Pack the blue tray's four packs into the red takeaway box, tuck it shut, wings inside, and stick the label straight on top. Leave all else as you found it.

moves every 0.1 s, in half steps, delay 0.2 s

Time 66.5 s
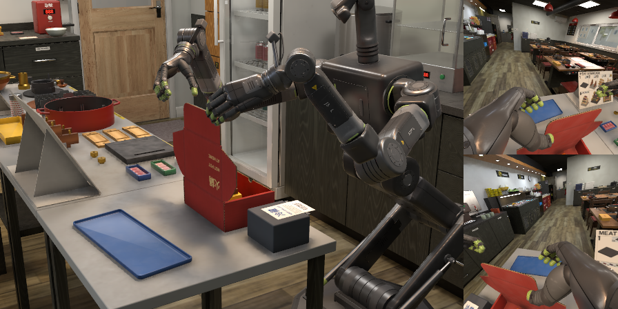C518 R462590655532571438415492447063t515507625i521586626m504585625r488586622l473587609e492619744 L492591608459570558586508551055t515488625i521419625m504418625r488418621l473416609e585618591

R520536464t500510500i500490500m500489500r500489500l500490500 L478536532t500496500i500505500m500505500r500505500l500504500
R518532472t500509500m500495500r500495500l500496500e506518494 L482528526t500497500i500503500m500503500r500503500l500503500
R512518484t500503500i500493500m500497500r500497500l500496500 L490516516t500499499m500501500
Rt500504500 Lt500493498i499505499m500502499
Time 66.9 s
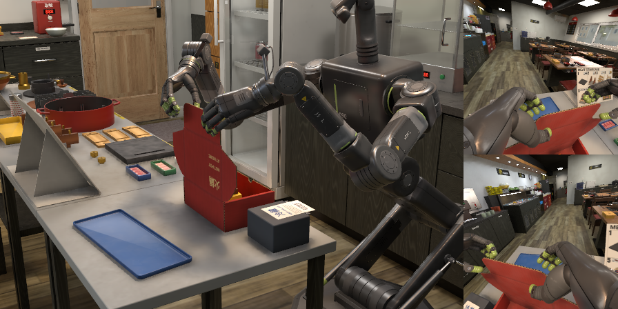C518 R466598647532571438416492447038t515520625i521574626m504571625r488572622l473574609e494624741 L487599615459570558586508551036t515479625i521429625m504428625r488428622l473426609e584623594

Rt500504499i500495499m500498500r500499500 L502498502t500498500i500501500m499500500
Rt500503499i500499499m500499500 L502498502t500494499i500503499m500501500
Rt500501500 Lt500501501i500498501m500500501
Rm500501500 Li500498500
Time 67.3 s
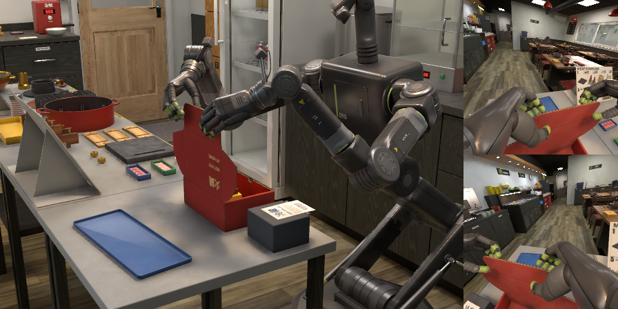C518 R466599647532571438415492447030t515524624i521569625m504569625r488571622l473572609e494624742 L487600616459570558586508551027t515474624i521433625m504430625r488429622l473427609e583624595

hold
R500500502 Li500499500
Lt500501500
hold
hold
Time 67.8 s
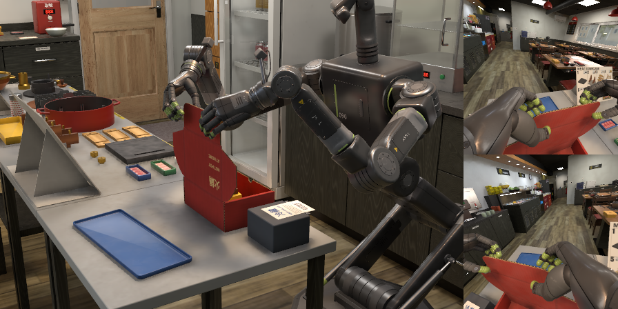C518 R466600647532571438415492447031t515524625i521570625m504570625r488571622l473572609e494624742 L487600615459570558586508551031t515476624i521430625m504430625r488429622l473427609e583624595

Rt500506500i500496501m500495500r500495500l500495500 Lt500495500i500505500m500505500r500505500l500504500
hold
Rt500506500i500495500m500495500r500495500l500495500 Lt500495500i500506500m500505500r500505500l500505500
Rt500505500i500493500m500495500r500495500l500495500 Lt500495500i500506500m500505500r500505500l500505500
Rt500505500i500493500m500495500r500495500l500495500 Lt500496500i500505500m500505500r500505500l500505500
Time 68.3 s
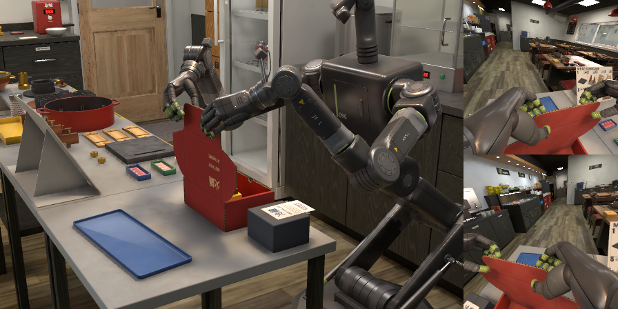C518 R466600647532571438415492447022t515529625i521566626m504566625r488566622l472568609e494624742 L487600616459570558586508551023t515472624i521434626m504434625r488434622l473431609e583624595

Rt500505500i500494500m500495500r500495500l500494500 Lt500496500i500506500m500506500r500505500l500505500
Rt500505500i500493500m500495500r500495500l500494500 Lt500496500i500506500m500506500r500505500l500505500
Rt500505500i500493500m500495500r500495500l500494500 Lt500496500i500506500m500506500r500505500l500505500
Rt500506500i500493500m500495500r500495500l500494500 Lt500495500i500506500m500506500r500505500l500506500
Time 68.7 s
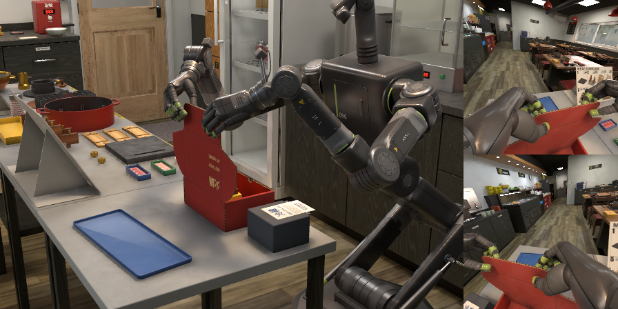C518 R466600647532571438415492447010t515534625i521559626m504560625r488561622l472562609e494624742 L487600615459570558586508551012t515467624i521441626m504441626r488440622l473437609e583624595

Rt500506500i500495499m500494500r500495500l500494500 Lt500495500i500506500m500506500r500505500l500506500
Rt500501499i500497499m500494500r500495500 Lt500495500i500502500r500505500l500506500
Rt501517493i499490496m500497498r500492500l501494500 Li500501499m500501499r500504500
Rt504532484i498482492m501495496 Lt501485494i499511496m500505497r500506500l500506500
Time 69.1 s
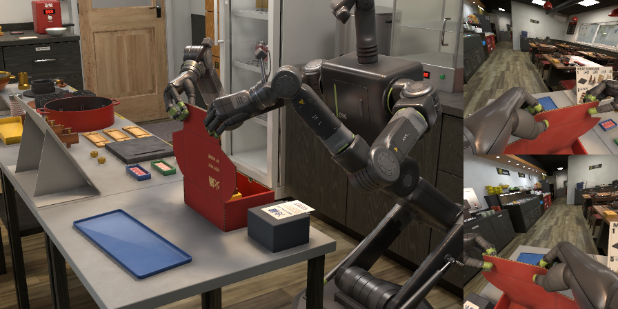C518 R466599647532571438415492447001t515538626i521553626m504553626r488554622l472554610e494624742 L487600615459570558586508551001t515463625i521446627m504447626r487446622l472444610e583624595

Rt506542476i497476488m501492494 Lt503471486i498519492m501509495
R502496502i497476488r501492496 Lt505461477i497525488m501513493r501507497
Rr502491496 Lm501511494r502508496
Rt505539477i497475487 Li497525488m500512494
